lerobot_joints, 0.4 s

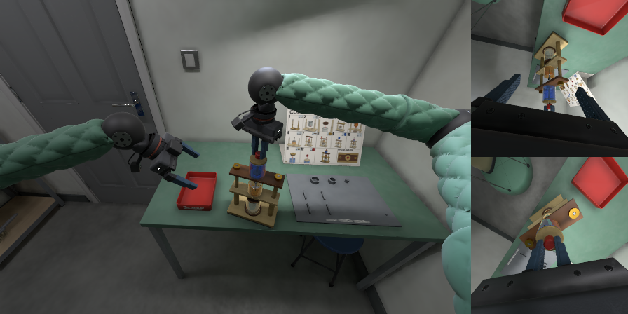R joints 85 47 -75 128 94 -101 131, 587 -137 328, 1 0 -100, 76 65 0, 21. L joints 75 57 -74 136 91 -57 -19, 559 70 306, 10 -65 -75, 99 -3 16, 110. Torso joints 676. Base. Camera 147 -9 686, 76 -9 -64, -12 -99 0
{"right_j1.pos": 85.4, "right_j2.pos": 47.2, "right_j3.pos": -75.2, "right_j4.pos": 128.3, "right_j5.pos": 93.6, "right_j6.pos": -100.9, "right_j7.pos": 130.7, "right_grip.pos": 19, "left_j1.pos": 75.5, "left_j2.pos": 57.5, "left_j3.pos": -73.7, "left_j4.pos": 136.0, "left_j5.pos": 90.5, "left_j6.pos": -57.0, "left_j7.pos": -18.9, "left_grip.pos": 100, "t1.pos": 676.4, "forward.pos": 0.0, "left.pos": 0.0, "turn_left.pos": 0.0}

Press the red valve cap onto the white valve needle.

{"right_j1.pos": 84.7, "right_j2.pos": 47.3, "right_j3.pos": -75.7, "right_j4.pos": 128.2, "right_j5.pos": 93.0, "right_j6.pos": -100.6, "right_j7.pos": 130.4, "right_grip.pos": 0, "left_j1.pos": 75.5, "left_j2.pos": 57.4, "left_j3.pos": -73.7, "left_j4.pos": 135.8, "left_j5.pos": 90.7, "left_j6.pos": -57.1, "left_j7.pos": -19.0, "left_grip.pos": 100, "t1.pos": 675.6, "forward.pos": 0.0, "left.pos": 0.0, "turn_left.pos": 0.0}
